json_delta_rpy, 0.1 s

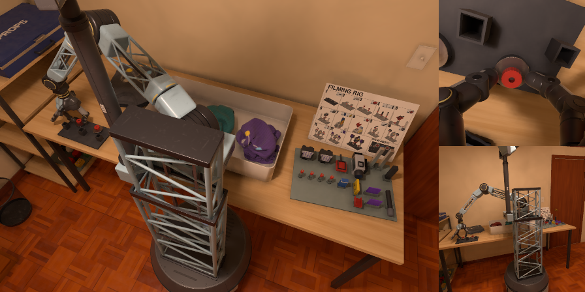R 200 774 48, 0 0 -100, -22 98 0, 35, tips 0 -30 176, 30 125 157, 0 28 178, -30 122 159. Base. Camera -507 -310 1181, 57 22 -79, 36 -93 0

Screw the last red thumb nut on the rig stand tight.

{"arm": {"grip": 0.22}}
